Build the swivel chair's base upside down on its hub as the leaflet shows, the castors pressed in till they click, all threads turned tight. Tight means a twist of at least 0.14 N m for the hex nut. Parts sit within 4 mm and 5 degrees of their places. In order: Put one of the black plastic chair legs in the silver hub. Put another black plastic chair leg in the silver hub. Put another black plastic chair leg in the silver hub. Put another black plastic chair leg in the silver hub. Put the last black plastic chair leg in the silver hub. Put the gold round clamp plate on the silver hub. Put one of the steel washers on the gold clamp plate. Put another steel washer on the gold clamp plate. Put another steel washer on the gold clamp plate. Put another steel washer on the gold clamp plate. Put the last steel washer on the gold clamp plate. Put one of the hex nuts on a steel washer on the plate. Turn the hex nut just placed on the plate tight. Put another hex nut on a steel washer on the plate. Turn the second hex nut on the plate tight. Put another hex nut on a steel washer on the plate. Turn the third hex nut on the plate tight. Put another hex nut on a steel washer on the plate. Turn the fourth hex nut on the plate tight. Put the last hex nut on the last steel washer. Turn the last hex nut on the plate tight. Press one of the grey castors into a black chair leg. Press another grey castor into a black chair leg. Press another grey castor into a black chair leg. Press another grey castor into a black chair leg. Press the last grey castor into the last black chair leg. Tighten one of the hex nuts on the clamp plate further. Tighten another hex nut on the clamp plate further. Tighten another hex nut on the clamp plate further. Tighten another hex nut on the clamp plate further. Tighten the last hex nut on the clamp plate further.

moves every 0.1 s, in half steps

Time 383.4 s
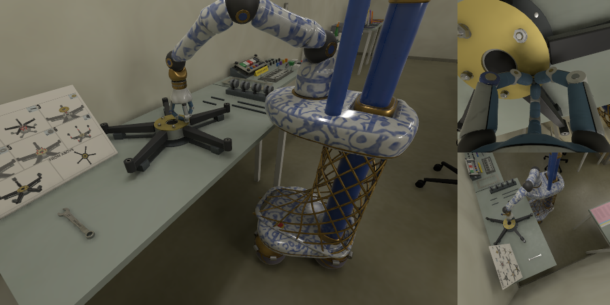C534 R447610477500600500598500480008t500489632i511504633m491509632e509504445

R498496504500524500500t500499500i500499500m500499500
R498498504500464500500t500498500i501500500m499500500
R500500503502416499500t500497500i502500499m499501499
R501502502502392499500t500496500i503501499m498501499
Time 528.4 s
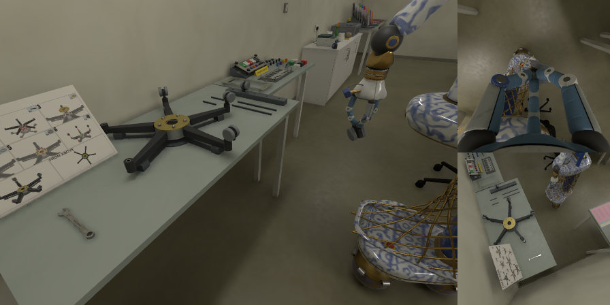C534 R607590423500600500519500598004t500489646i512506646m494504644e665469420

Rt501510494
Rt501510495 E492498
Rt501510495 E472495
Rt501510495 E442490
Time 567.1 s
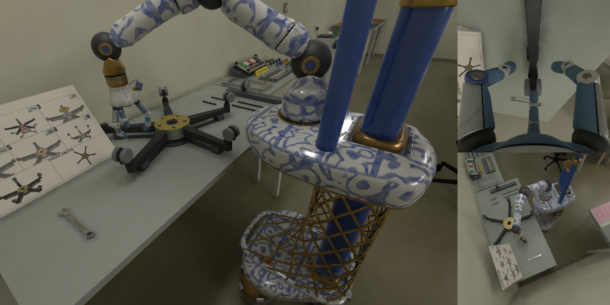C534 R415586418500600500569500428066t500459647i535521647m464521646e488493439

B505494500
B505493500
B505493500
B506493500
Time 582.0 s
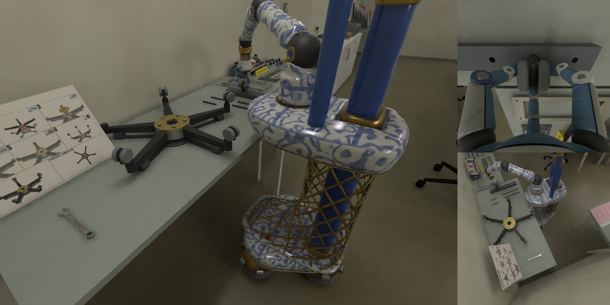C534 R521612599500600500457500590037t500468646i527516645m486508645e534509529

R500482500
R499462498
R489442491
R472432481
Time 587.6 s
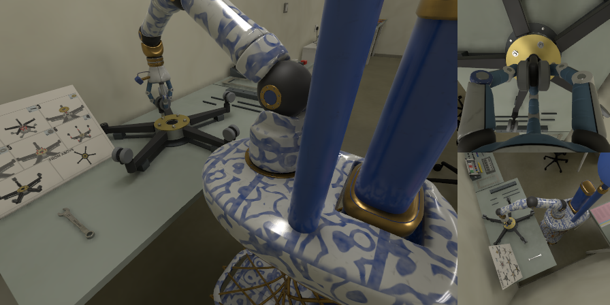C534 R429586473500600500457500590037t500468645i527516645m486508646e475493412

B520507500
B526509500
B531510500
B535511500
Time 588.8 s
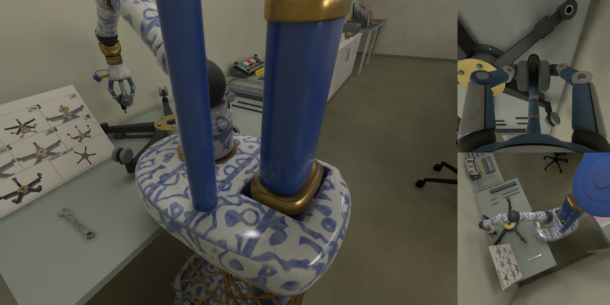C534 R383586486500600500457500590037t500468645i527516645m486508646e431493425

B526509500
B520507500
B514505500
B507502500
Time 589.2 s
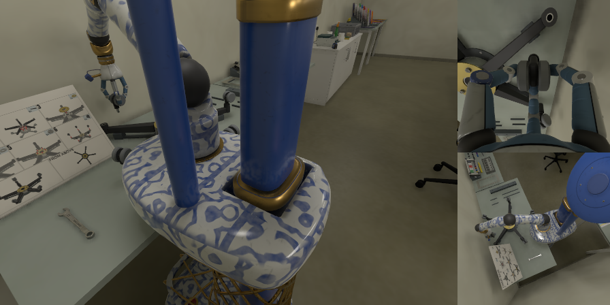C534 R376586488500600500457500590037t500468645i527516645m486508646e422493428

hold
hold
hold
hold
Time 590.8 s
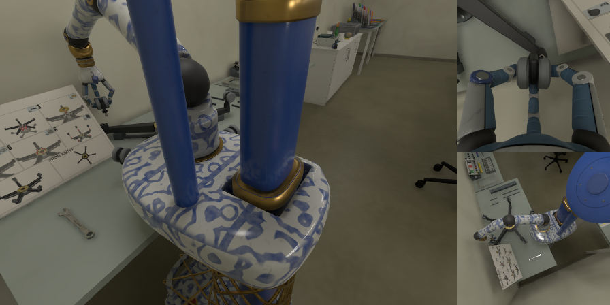C534 R360586478500600500402500481033t500468645i526517645m490506644e420495429

R471504479500426500500
R471504479500424500500
R469506480500424500500i476477484m515493490
R471510479500426500500
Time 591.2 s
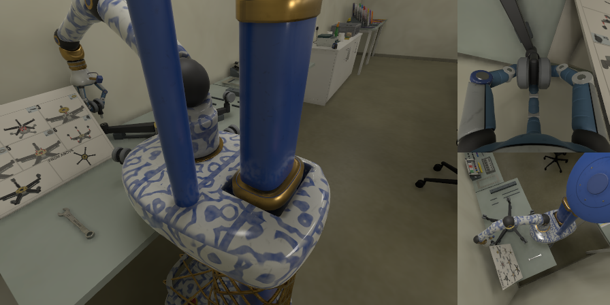C534 R354587474500600500422500437033t500468645i526517645m490506644e418498429

R475512481500434500500
R480512485500446500500i476476484m515493491
R489518491500466500500
R496520498500484500500
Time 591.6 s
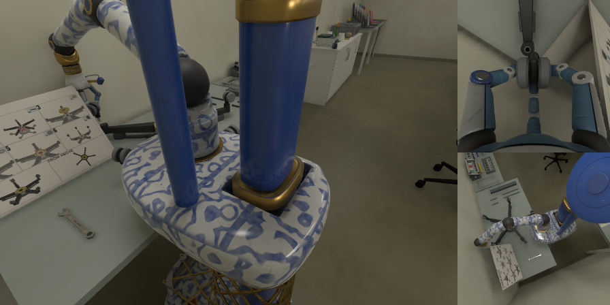C534 R350590471500600500452500412033t500468645i526517645m490506644e416502430

R500514500t500523491i476476484m514494492
R500506500
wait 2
Rt500528487i471473478m518491488
Rt500537479i460468465m530484475
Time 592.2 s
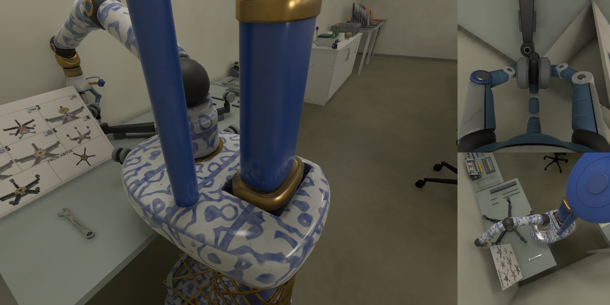C534 R350592471500600500454500411033t500468645i526517645m491506644e416503431

Rt500539477i459468462m531484473
Ri459467462
Ri459467461m529484474
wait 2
R501502504500498497500m528484476
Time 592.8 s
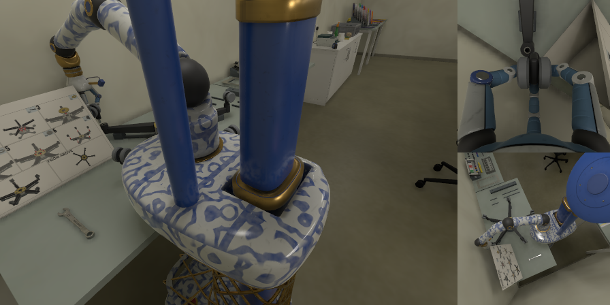C534 R350592471500600500454500411032t500469645i526517645m492506644e416503430

R499504508501500494500
R497506510501500494500
R499508508500500493500
R499506508500500493500t500539477i459466460m528485477
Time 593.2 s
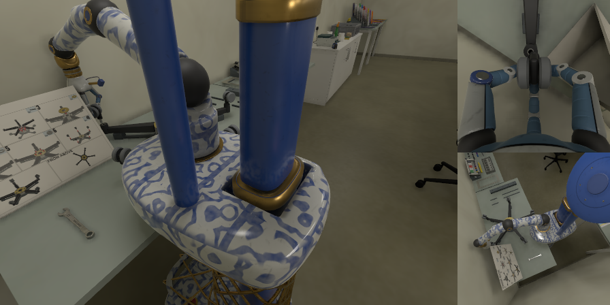C534 R350594473505600500454502411032t500469645i526517645m492506644e414508431

R497508510501502494500
R497508510501502494500
R499506508501500494500t500538477i460466462m527485478
R500508503
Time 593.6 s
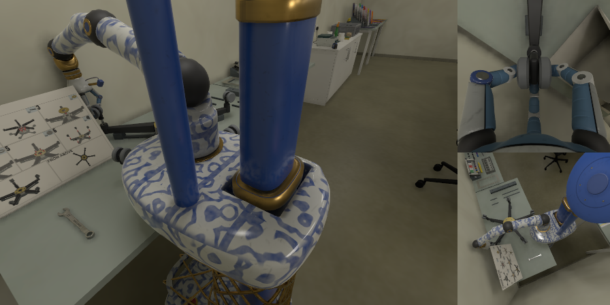C534 R349595475509600500454504412032t500469645i526517645m492506644e411514431

R500510500
R500510500
R500510500i460466461m526485479
R500510500
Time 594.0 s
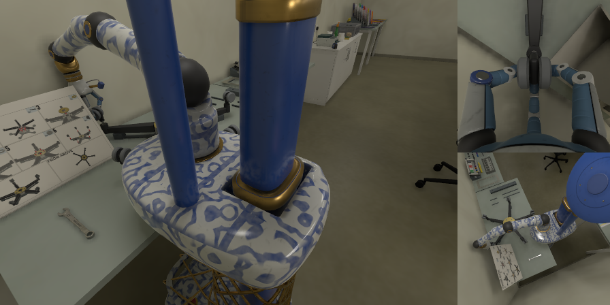C534 R350598475509600500454504411032t500469644i526517645m492506644e410515431

R500512500
R500512500
R500510500m525486480
R500510500
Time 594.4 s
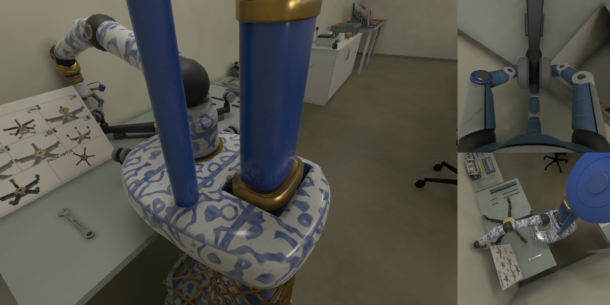C534 R350600475509600500454504412032t500469644i526517645m492506644e410517431

R500510500
R500512500
R499512498i461465461m525486481
R499514498t500537479m524487482
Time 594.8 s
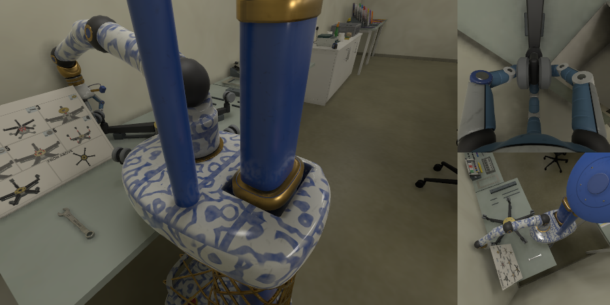C534 R350602475509600501454505412032t500469644i526517644m492506644e410518431

R499518498
R500522500
R500526500
R500528500t500536480i457474467m534479462
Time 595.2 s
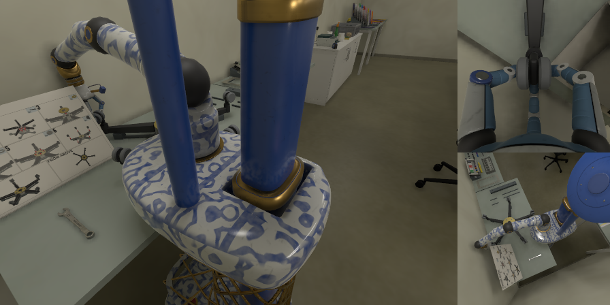C534 R349602475509600501454505412032t500469644i526517644m492506643e409519431

R500530500
hold
hold
Ri458473468m532480466
R502518499
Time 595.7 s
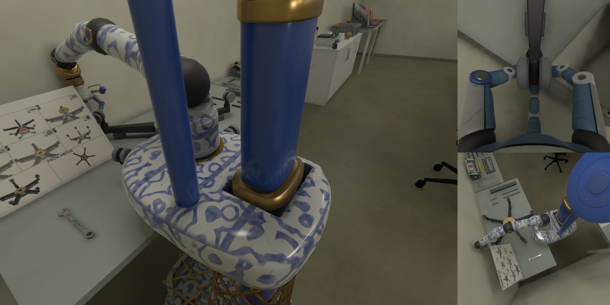C534 R349603475509600501454505411031t500469644i525518644m493505642e409519431

R502510499
R502500499
R500492500498502501500
R499490498
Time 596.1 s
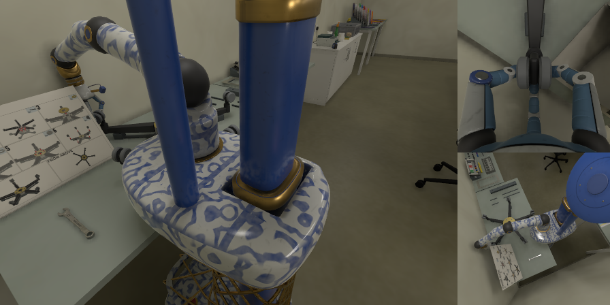C534 R350602475509600501454505411031t500469644i525518644m493505642e410518431

hold
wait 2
R500496500t500520493i475484488m519488485
R500498500t500499500i499500500m501500500
Ri501500500m499500500
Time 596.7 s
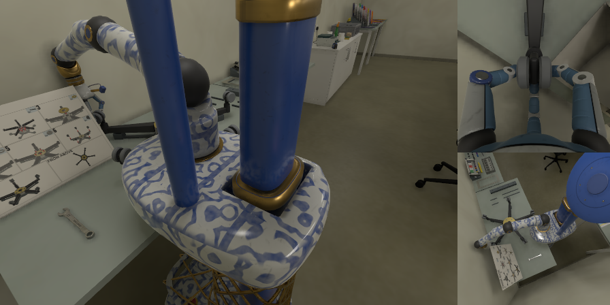C534 R349602475509600500454504411033t500468645i526518645m492506643e410518431

R502498499t500499500i501501500m499500500
R507490500501500504500t500499499m499501499
R513482501500500510500t500499499i501501499m499501499
R517476500499500513500t500491500i509503500m486508501
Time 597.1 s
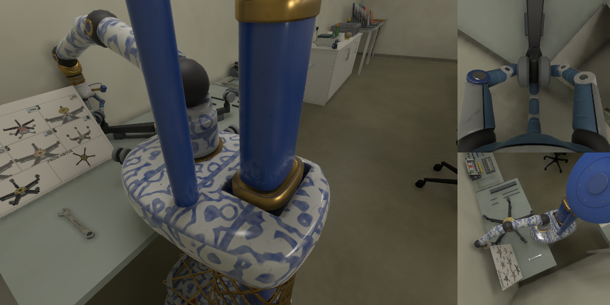C534 R350600475505600500454503411039t500465644i528520645m488508644e412513432

R517478500500500510500t500487502i510503501m478512502
R512486499499500506500t500491502i508502502m473515501
Rt500498501i502500501m484509501
Rt500503501i499498501m494503501
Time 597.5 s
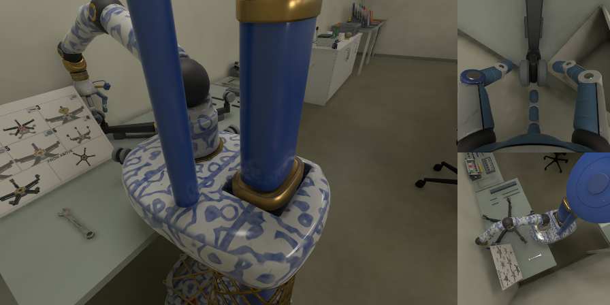C534 R352597475500600500453500412069t500454646i537522646m466520646e416506433

Rt500504500
Rt500503500i499499500
R500492500t500502500
R500476500
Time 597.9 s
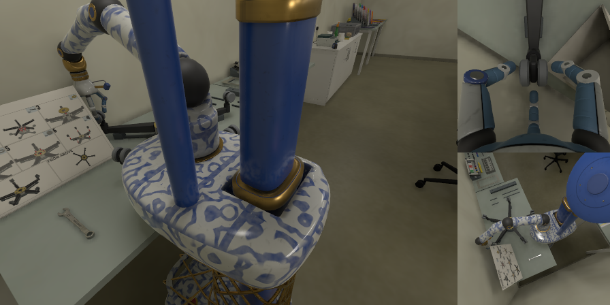C534 R352597475500600500453500411066t500459646i535520647m464521646e416506433

R502454503
R507434507
R515420514
R526414526
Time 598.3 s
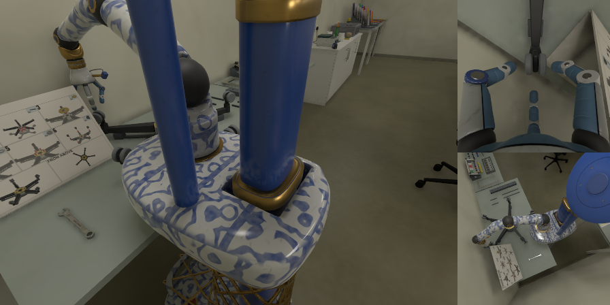C534 R354584476500600500454500411066t500459646i535521647m464521646e419500432

R535416536
R544422545
R549428549
R551432552
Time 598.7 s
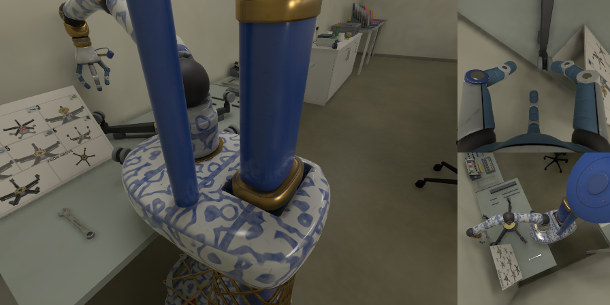C534 R362567485500600500454500411066t500459646i535521647m464521646e425495434

R547432538
R530430511
R504442475
R475468440
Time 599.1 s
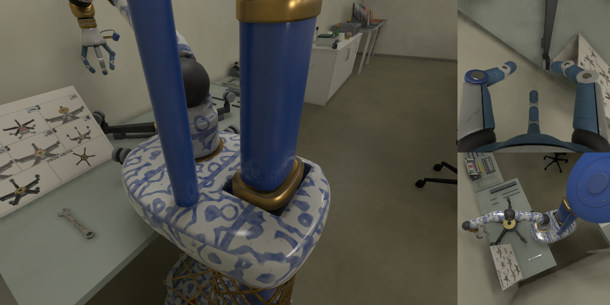C534 R369553488500600500454500411066t500459646i535521647m464521646e429490433

R459492424
R456502428
R467508443
R478512462
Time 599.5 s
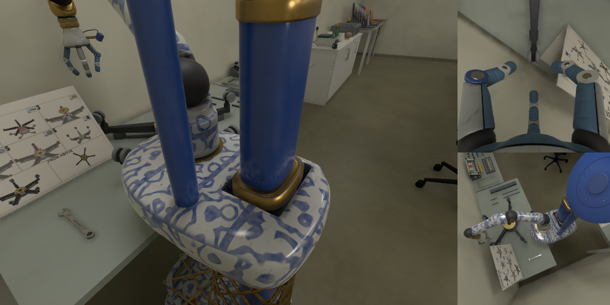C534 R360553473500600500454500411066t500459646i535521647m464521646e427486426

R487512478
hold
hold
R500498500
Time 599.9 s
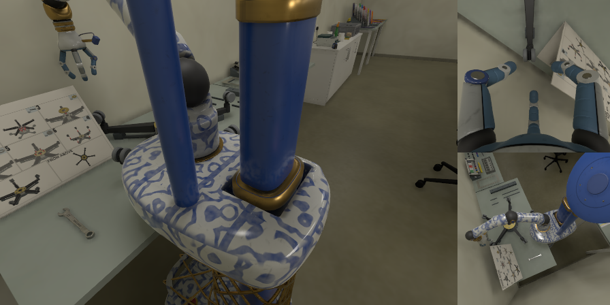C534 R359555471500600500454500411066t500459646i535521647m464521646e426485425

hold
Rt500498501i502501501m499500501
Rt500489503i509505503m491505503
Rt500479503i522512503m479512503
Rt500468500i530517500m471517500
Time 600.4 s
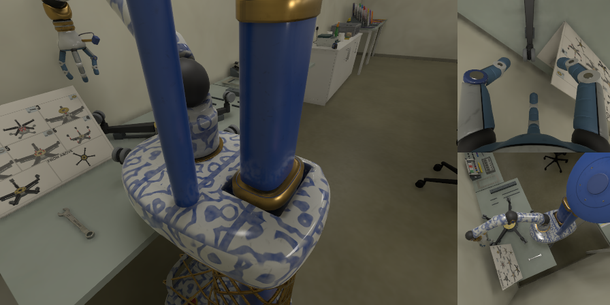C534 R359555471500600500454500411098t500444650i550528650m450529650e426485425

Rt500470498i526515497m474515497
Rt500480497
Rt500491498i507504498
hold
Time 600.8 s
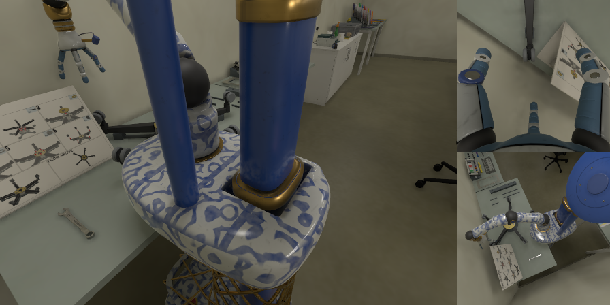C534 R359555471500600500454500411142t500418647i571541647m430540647e426485425

hold
R507500500t500510500i496498500m504498500
R517500500500502500500t500513500i490495500m509495500
R530502498500504500500i490495500m510494500
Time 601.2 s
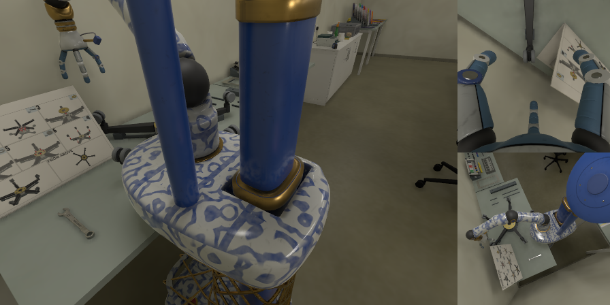C534 R361555471500600500453500412130t500428647i564537647m436537647e427484425

R539508497500506500500t500508499i491495499m509495499
R545512498500506500500t500506499i491495499m509495499
R546516499500506500500t500505500i491494500m510494500
R548516498500506500500t500505500i490494500m511494500
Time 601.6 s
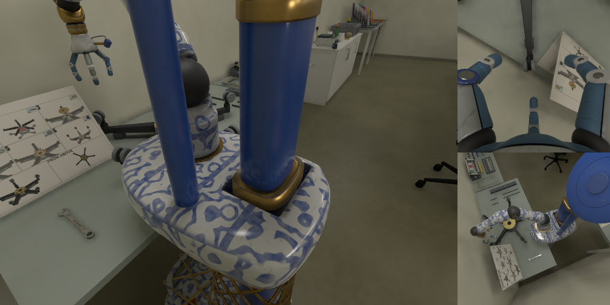C534 R370558470500600500449500414108t500436647i553531647m448530646e434478423

R548518498500506500500t500506500i490494500m511494500
R548518498500506500500t500507500i490494500m511494500
R546518499500506500500t500508500i490494500m511494498
R547518497500506500500t500508500i490494496m510494494
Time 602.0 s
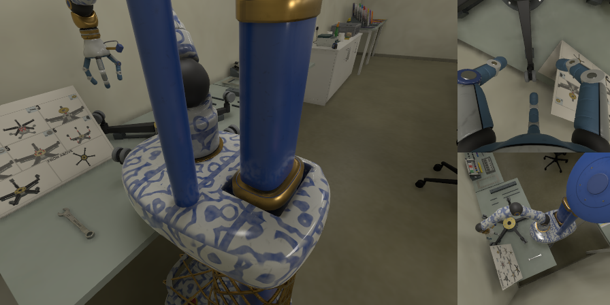C534 R380561470500600500445500416082t500445647i541524647m461523645e440473421

R548518498500506500500t500509500i490494492m510494490
R546518499499506498500t500509500i489494488m511493488
R546520499499508498500t500510497i490494490m510494492
R545520498500508500500t500511492i490494494m510494496
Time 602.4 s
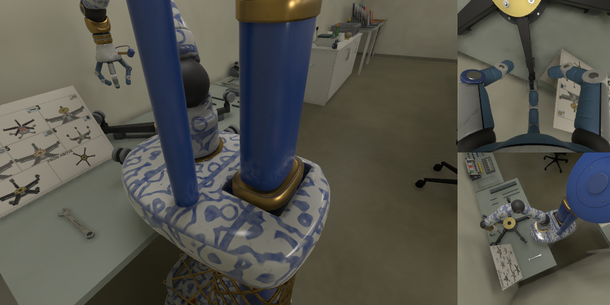C534 R390566469500600500441500419053t500457645i527516634m474515633e445470420

R547520497500506500500t500512488i491495497m509495498
R545520498500506500500t500512489m505497499
R545522498500506500500t500510494i495497500m504498500
R545524498500506500500t500508497
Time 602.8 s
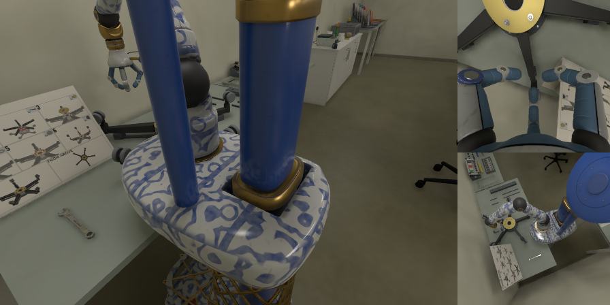C534 R399570469499600500438500422032t500471633i519511633m481511633e449467418

R543524499499506498500t500506499i498499500
R543526499499506498500t500505500
R540530498500506500500t500505500
R538530498500506500500t500503499i497498498m502499498
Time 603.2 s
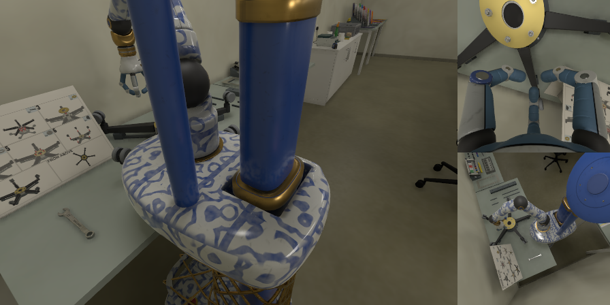C534 R408576468500600500434500425026t500478633i518511633m482510633e452466418

R538532498500506500500t500505497i493496496m506496496
R536534499500506500500t500501500i499500500m499500500
R533536499500506500500i502501501m498501501
R529540499500506500500m497502502
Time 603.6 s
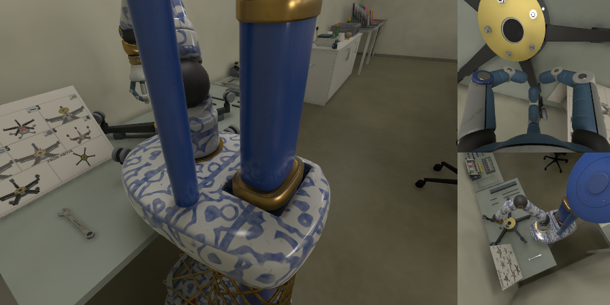C534 R415584468500600500431500428023t500480632i516510632m483510632e454467420

R526542499500508500500
R523544498502508499500
R519544499502506499500
R514546500500506500500
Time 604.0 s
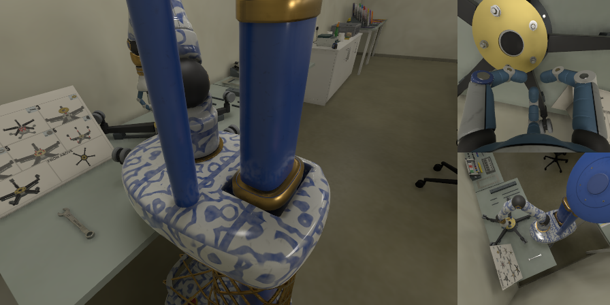C534 R419593468500600500427500431024t500480632i517510632m483510632e453469423

R510548500500506500500
R504544499500504500500
R500536500500502500500
R500526500
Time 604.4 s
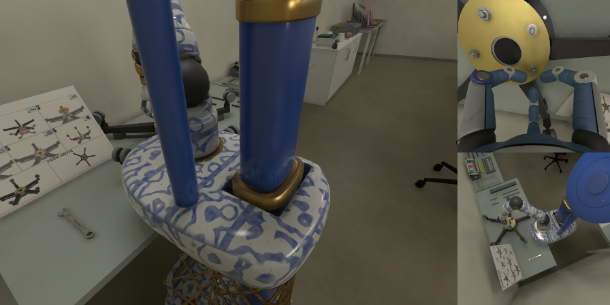C534 R420602468500600500426500433024t500480632i517510632m483510632e450474428

R500518500
hold
R500502500
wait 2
R500502500
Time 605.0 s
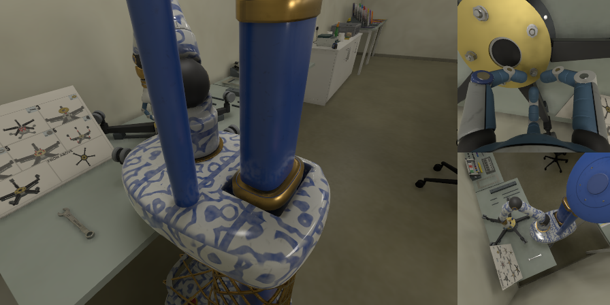C534 R420604468500600500426500433024t500480632i517510632m483510632e450475430

R501504502
R501512502
R500520500
R500524500
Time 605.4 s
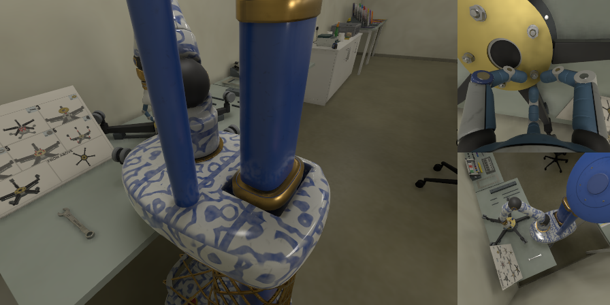C534 R421606468500600500426500433024t500480632i517510632m483510632e449476431

R500524500
hold
R502504499
hold
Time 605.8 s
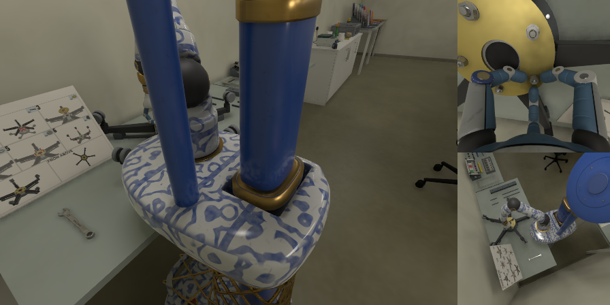C534 R421610468500600500426500433024t500480632i517510632m483510632e448478433

R500500500
hold
R500500500
R502502499
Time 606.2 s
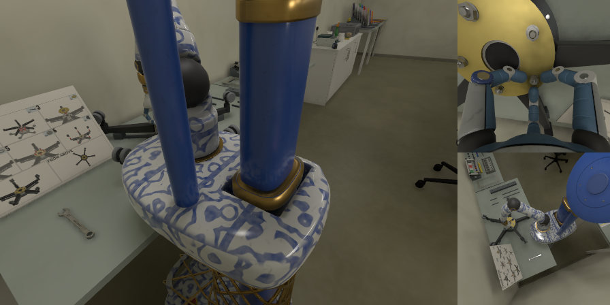C534 R421610468500600500426500433024t500480632i517510632m483510632e448478433

R502502499500490500500
R500500500500482500500
R500500500500486500500
hold
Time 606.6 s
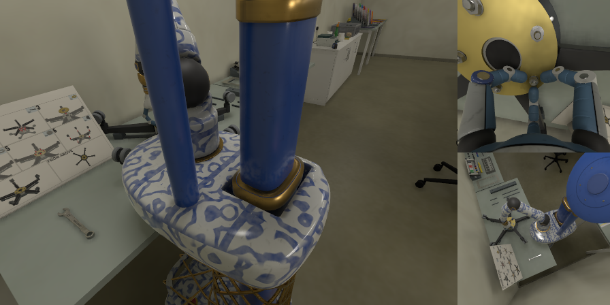C534 R421610468500600500431500427024t500480632i517510632m483510632e448478433

hold
Rt500503500i498499500m502499500
Rt500506500i496498500m504498500
hold
Rt500504500i496498500m504498500
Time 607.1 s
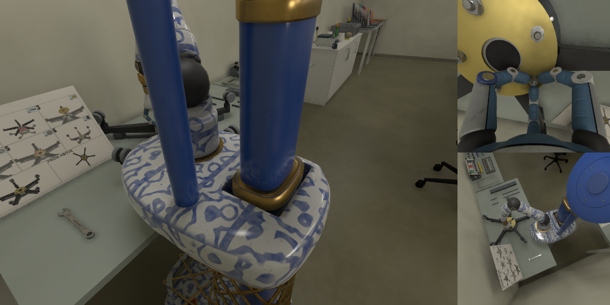C534 R421610468500600500432500427016t500485632i514508632m486508632e448478433

Rt500504500i496498500m504498500
Ri496498500m504498500
Rt500504500i496498500m502499500
Rt500499500i496497500m499500500
Rt500508494i489493491m512493491
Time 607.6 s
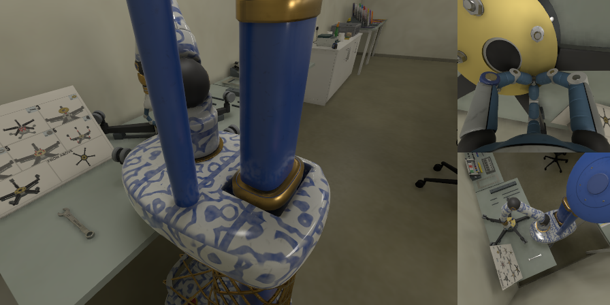C534 R421610468500600500432500427010t500488633i510506633m488507633e448478433

Rt500515488i481489481m521487481
R500500500500502500500t500517487i480488479m523487479
R500500500500518500500
R500500500500534500500
R500500500500534500500
